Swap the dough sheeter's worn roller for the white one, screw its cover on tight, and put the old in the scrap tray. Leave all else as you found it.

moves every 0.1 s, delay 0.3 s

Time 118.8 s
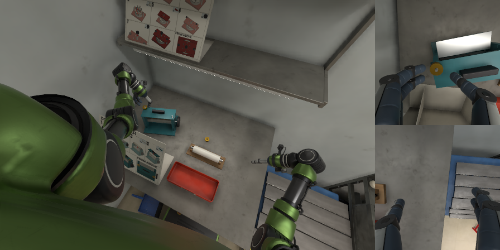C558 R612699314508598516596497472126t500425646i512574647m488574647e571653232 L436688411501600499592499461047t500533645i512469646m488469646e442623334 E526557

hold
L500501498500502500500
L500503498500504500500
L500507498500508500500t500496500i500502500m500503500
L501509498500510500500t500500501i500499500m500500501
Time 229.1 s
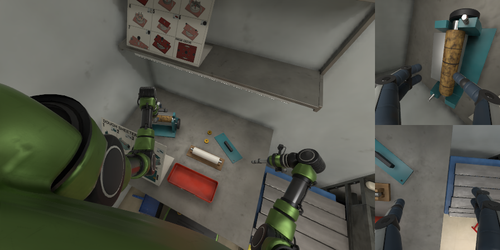C557 R612699314508598516596497472126t500425646i512574647m488574647e571653232 L458697401507585552490552415061t500540645i512462647m488462646e459648300 E526557

hold
L501500499
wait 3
L500502499499500500500
L500505499498500500500
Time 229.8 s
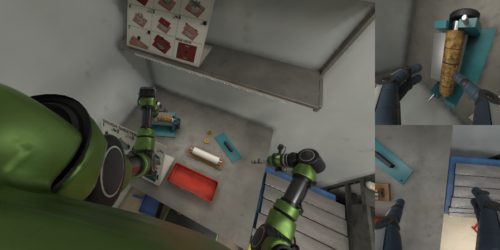C557 R612699314508598516596497472126t500425646i512574647m488574647e571653232 L458697401507585552490552415061t500540645i512462647m488462646e459648300 E526557

L500510500496500500500
L500513499495500501500
L500516499494500501500
L500516499494500501500t500499500i500501500
L501516500494500501500
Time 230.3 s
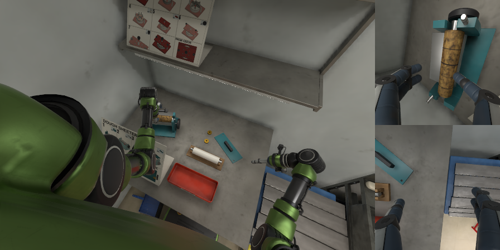C557 R612699314508598516596497472126t500425646i512574647m488574647e571653232 L458699402507587549490550414061t500540645i512462647m488462646e459647303 E526557

L501517499494500501500m500501500
L500517500494500501500t500496500i500503500m500504500
L500516500494500500500t500498500i500502500m500502500
L500513500494500500500t500495500i500504500m500504500
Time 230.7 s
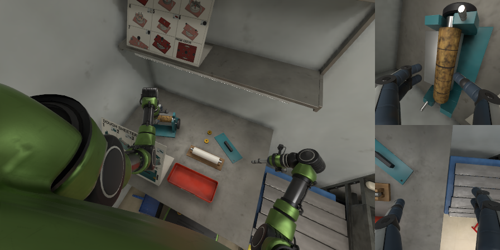C557 R612699314508598516596497472126t500425646i512574647m488574647e571653232 L458705402506590543489543410060t500539645i512462647m488462646e459646306 E526557

L500510499t500500501i500501500m500500501
L500506499497500501500t500501500
Lt500502500i500499500m500499500
L500499499
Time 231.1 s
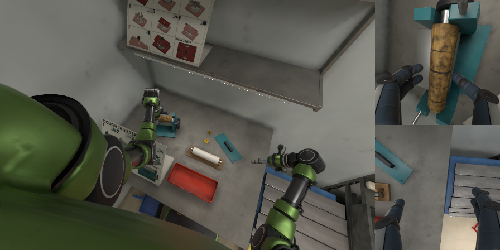C557 R612699314508598516596497472126t500425646i512574647m488574647e571653232 L459711402505593537489537408055t500536645i512464647m488464646e459644310 E526557

hold
hold
hold
Lt500498500i500502500m500502500
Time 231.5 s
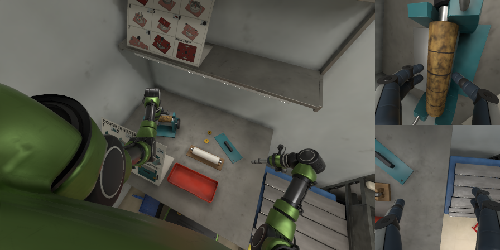C557 R612699314508598516596497472126t500425646i512574647m488574647e571653232 L458712402504594534489535407055t500537645i512464647m488464646e460643312 E526557

L500499498t500493499i500506499m500505499
Lt500495500i500505500m500505500
Lt500495500i500505500m500505500
Lt500496501i500504501m500504501
Lt500496500i500505500m500504500
Lt500501500i500505500m500505500
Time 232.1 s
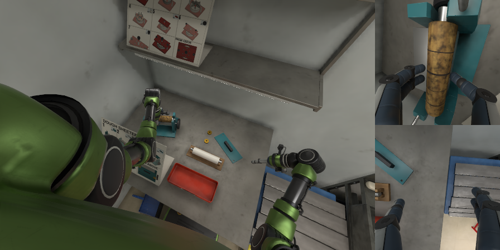C557 R612699314508598516596497472126t500425646i512574647m488574647e571653232 L458712402504594534489535407045t500532645i512469646m488469646e460643312 E526557

Li500501500m500505500
Lt500490498i500506499m500506499
Lt500474492i500517495m500515496
Lt500463484i500527490m500525491
Lt500463482i500529488m500528489
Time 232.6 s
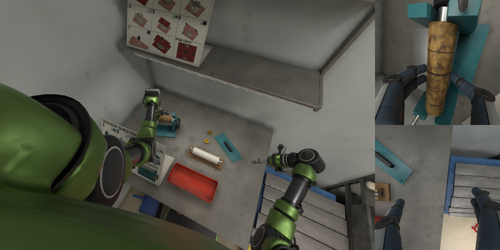C557 R612699314508598516596497472126t500425646i512574647m488574647e571653232 L458712402504594534489535407042t500532646i512472647m488473647e460643312 E526557

Li500531488m500530488
hold
hold
L499497499
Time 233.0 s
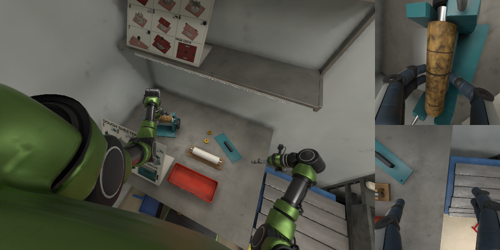C557 R612699314508598516596497472126t500425646i512574647m488574647e571653232 L458712401504594534489535407037t500527644i512473647m488473647e460643312 E526557

L499495499
L499493498501500500500
L500492498
L500491498502500499500
L501490499
L500489498502500500500
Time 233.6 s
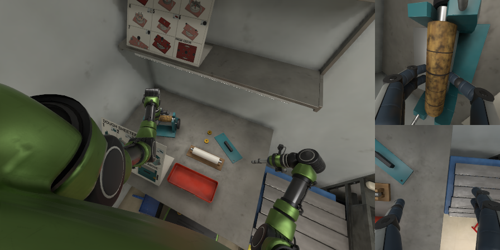C558 R612699314508598516596497472126t500425646i512574647m488574647e571653232 L458711401504594535489535407037t500527644i512473647m488473647e460643311 E526557

L501488498503500500500
L500486498504500500500
L500486498504500499500
L500485498505500499500
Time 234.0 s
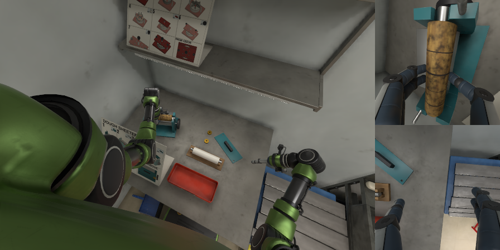C557 R612699314508598516596497472126t500425646i512574647m488574647e571653232 L458709401505593536489537408037t500527644i512473647m488473647e459644309 E526557

L500485498505500499500
L500485497506500500500
L500485498506500500500
L500487498506500500500
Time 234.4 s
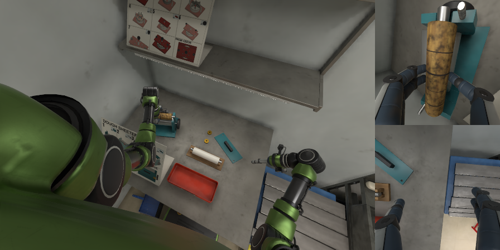C558 R612699314508598516596497472126t500425646i512574647m488574647e571653232 L458704401506591541489542410037t500527644i512473647m488473647e459646306 E526557

L500489498505500499500
L500492498
hold
hold
